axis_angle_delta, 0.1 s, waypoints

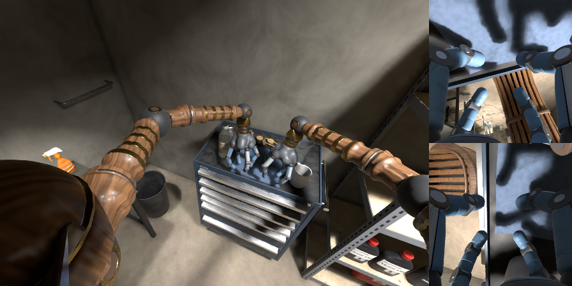R 736 3 1010, -29 17 -94, 66 -68 -33, 70, tips 0 -45 178, 44 0 178, 0 44 178, -44 0 178. L 733 159 1012, -32 -17 -93, 57 -82 -5, 70, tips 0 45 178, 45 0 178, 0 -45 178, -45 0 178. Camera 117 36 1697, 69 32 -66, 42 -91 0

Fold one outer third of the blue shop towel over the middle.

right position: 0.1 0.0 -1.6; rotation: 0.09 0.14 0.99 0.3; gripper: 6.5; thumb: 0.0 0.3 0.1; index: -0.2 0.0 0.1; middle: 0.0 -0.2 0.1; ring: 0.3 0.0 0.1
left position: 0.0 0.0 -1.7; rotation: 0.27 -0.88 -0.38 0.6; gripper: 6.5; thumb: 0.0 -0.3 0.0; index: -0.3 0.0 0.0; middle: 0.0 0.3 0.0; ring: 0.3 0.0 0.0
